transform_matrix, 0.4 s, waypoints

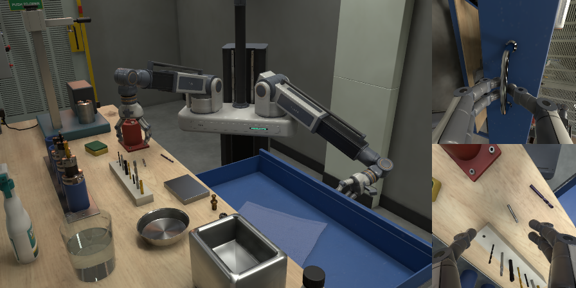R 549 -313 1012, 0 0 -100, -12 99 0, 89, tips 0 -56 146, 12 50 147, -12 50 147. L 491 467 797, 63 -73 -27, 17 -21 96, 6, tips 0 12 144, 12 -10 145, -12 -11 145. Camera 1743 343 1563, -88 -24 -41, -25 97 -3
right matrix: -0.993 -0.118 -0.004 0.549 -0.118 0.993 -0.005 -0.313 0.004 -0.004 -1.000 1.012; gripper: 0.089; thumb: 0.000 -0.056 0.146; index: 0.012 0.050 0.147; middle: -0.012 0.050 0.147
left matrix: 0.760 0.173 0.627 0.491 0.650 -0.210 -0.730 0.467 0.006 0.962 -0.272 0.797; gripper: 0.006; thumb: 0.000 0.012 0.144; index: 0.012 -0.010 0.145; middle: -0.012 -0.011 0.145

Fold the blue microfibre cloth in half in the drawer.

right matrix: -0.963 -0.269 0.002 0.552 -0.269 0.963 -0.002 -0.241 -0.001 -0.002 -1.000 1.022; gripper: 0.060; thumb: 0.000 -0.043 0.146; index: 0.012 0.031 0.147; middle: -0.012 0.031 0.147
left matrix: 0.760 0.172 0.626 0.477 0.650 -0.210 -0.731 0.483 0.006 0.962 -0.272 0.802; gripper: 0.034; thumb: 0.000 0.026 0.145; index: 0.012 -0.024 0.147; middle: -0.012 -0.025 0.146
